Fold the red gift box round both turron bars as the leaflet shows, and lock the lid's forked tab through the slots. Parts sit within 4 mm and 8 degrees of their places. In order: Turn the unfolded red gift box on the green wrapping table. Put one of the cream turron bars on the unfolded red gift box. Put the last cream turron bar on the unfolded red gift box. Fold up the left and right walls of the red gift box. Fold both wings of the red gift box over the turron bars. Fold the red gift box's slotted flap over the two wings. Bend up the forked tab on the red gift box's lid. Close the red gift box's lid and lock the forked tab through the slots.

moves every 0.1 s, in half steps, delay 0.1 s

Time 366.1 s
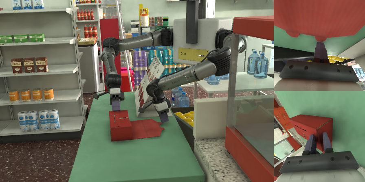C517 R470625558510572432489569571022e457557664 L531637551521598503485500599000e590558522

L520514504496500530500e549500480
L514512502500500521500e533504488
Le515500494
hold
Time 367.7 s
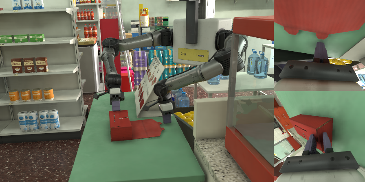C517 R470625558510572431489569571023e457558664 L534639551515599502486500599000e594557521

L494498500504500468500
L497498501502500480500
hold
L504502499
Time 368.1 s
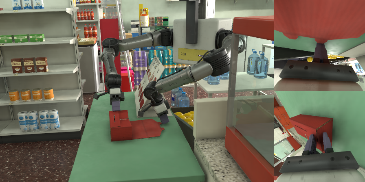C517 R470626558510572431488570571023e457558664 L532639551535594505486500599000e585559525

hold
hold
R506522502
R506526502 L502500501
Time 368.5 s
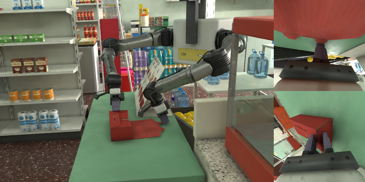C517 R470626558509572431488570571023e457558664 L532639551535593505486500599000e585559525

R506528502 L500500500
R508530502 L496500501
R508530501507500498507 L492500499
R510528501 L490500499
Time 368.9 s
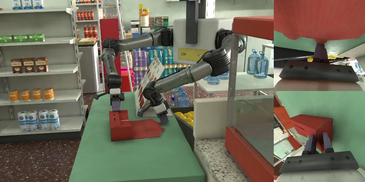C517 R470626558509571430488570570024e457558664 L531639551535593505486500599000e585559526

L488498498
R512528502 L486496498
L486494498
L484490497
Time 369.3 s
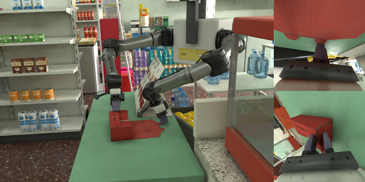C517 R470626558509571430488571570024e457559664 L531639551537593505486500599000e584559526

L482488498
L480488498
L478492497
L482498498
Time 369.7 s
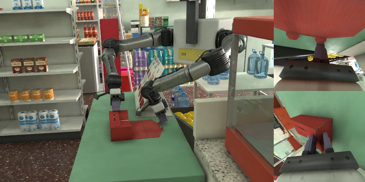C517 R470626558509571430489571570024e457559664 L529636551537593505486500599000e583558527

hold
hold
hold
L498502499
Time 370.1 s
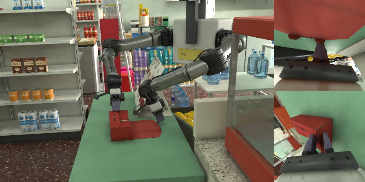C517 R470626558509571430488570570024e457559664 L526636550535593505486500599000e581558527

L492504499
L488506498
L488510498
L492512499
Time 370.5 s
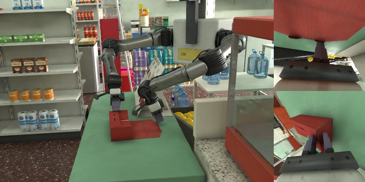C517 R470626558509571430488570570024e457559664 L525636550535593505486500599000e580559528

L498512499
L502508501
hold
L504500501499500502500
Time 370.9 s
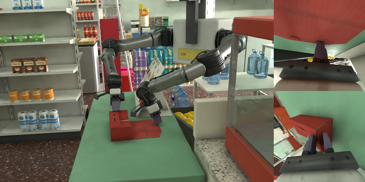C517 R470626558509571430488570570024e457559664 L523638550535593505486500599000e579560530

L504492499499500504500
L504478499498500512500
L501466496498500520500e528466478
L484454491498500527500
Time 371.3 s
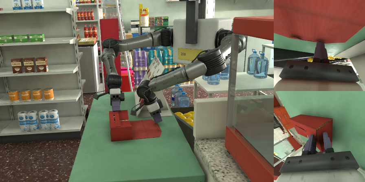C517 R470626558509571430488570570024e457559664 L523636550532595504486500599000e581559528

L463448484497500528500
L445446480496500530500
L440448478495500528500
L451458482497500522500
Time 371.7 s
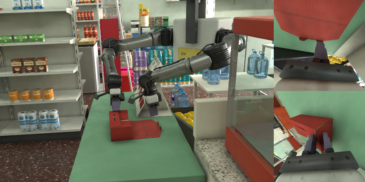C517 R470626558509571430488570570024e457558664 L516625547512599502487500599000e584552525

L468472489499500515500
L487488494499500508500
hold
L504502501
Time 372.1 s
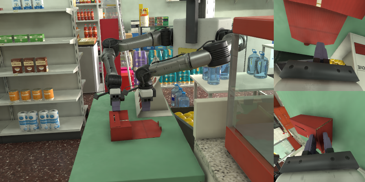C517 R470626558509571430488570570024e457558664 L507618544500600500486500599000e584549525

hold
R512528502 L504502499
R516528497 L509502497500498500500 B500500497
R522528490509496497500 L515502492500496500500 B500500494
R526528483509494497500 L523502488501496498500e513490492 B500500489
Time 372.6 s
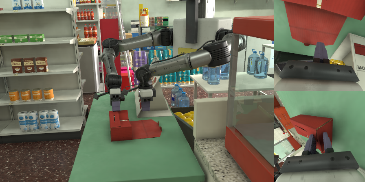C517 R470626558509571430488570570024e457559664 L507618544499600500486500599000e584549525

R533530477507492498500 L527502481501494498500 B500500486
R537530470507492498500e514508456 L533500477500492500500 B500500482
R540530467507490498500e515506452 L537502476500492500500 B500500480
R541528465509490497500 L538502474500492500500 B500500479
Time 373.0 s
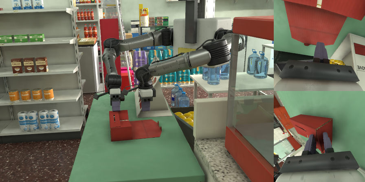C517 R470626558509571430488570570024e459559664 L507618544500600500486500599000e583548523

R541528465509490497500 L538502474500492500500 B500500479
R540528467509492499500 L538502474500492500500 B500500479
R540530469507492498500 L535502478501492498500 B500500480
R534528473508492496500 L530502480501494498500 B500500483
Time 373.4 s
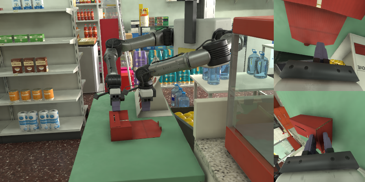C517 R470626558509571430488570570024e462559665 L507619544499600500486500599000e582548520

R530528480508494496500 L524502485500496500500 B500500487
R523528488509496499500 L518500489500496500500 B500500491
R518528495 L512500495 B500500495
hold
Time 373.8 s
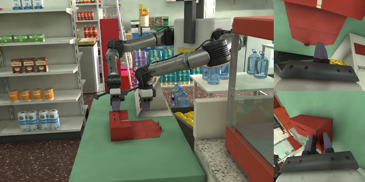C517 R470626558508571430488570570024e464560666 L507618544500600500486500599000e581547518

R511528504508498496500
hold
hold
R504502501500500500500 L502502501
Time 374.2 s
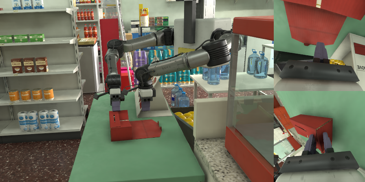C517 R470626558509571430488570570024e464561666 L507618544500600500486500599000e581547518

L488502498
R504504501 L466500493
R502506501503500499514 L435498485
L414500480
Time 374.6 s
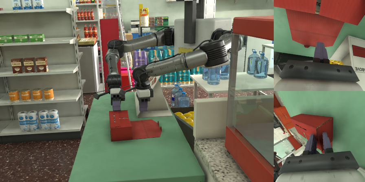C517 R471625558509571430488571570022e464561666 L503618543500600501486499599000e579548520

L402500479
L398500477
R498504499502500501493 L402502479e414516577
L410508479
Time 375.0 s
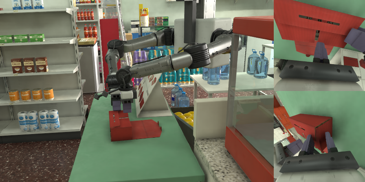C517 R471626559509571430489570570036e464561666 L483618538501600501486499599000e564552530

L437518486497500501500
R500502500500500500500 L470532495
R501504503 L492530498
L500522500
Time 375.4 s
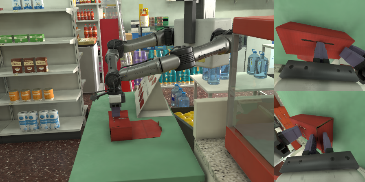C517 R470625558509571430488571570023e464561666 L472622535500600501486500599000e551557544

L500514500
L502514501
hold
L504514501
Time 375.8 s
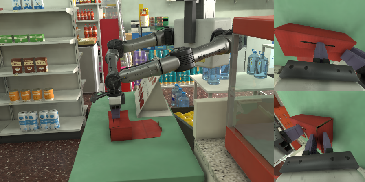C517 R470626558509571430488571570022e464561666 L471623535500600500486500599000e551558545

hold
hold
hold
hold
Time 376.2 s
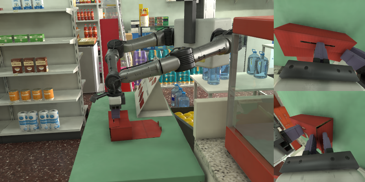C517 R470626558509571430488571570022e464561666 L471623535499600500487500599000e551558545

R501498503507500498500
R499494502511502497500
R494492500 L506514502
R485494499 L508514501
R479498500 L510514501
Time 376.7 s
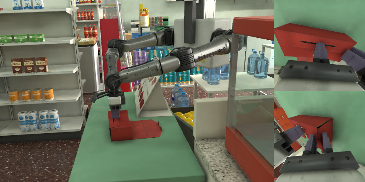C517 R470625558509574433490567573021e465559665 L471623535499600500486500599000e551558544

R477502501 L512514502
R479504500 L514514502
R484506499 L514514502
R492510498
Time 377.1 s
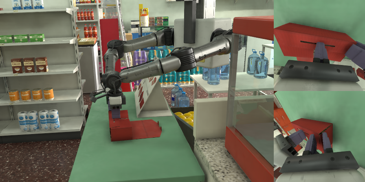C517 R465624558509574434490567573021e465561665 L472623535499600500486500599000e552558543

R501512498
R504516499
R506520500
hold
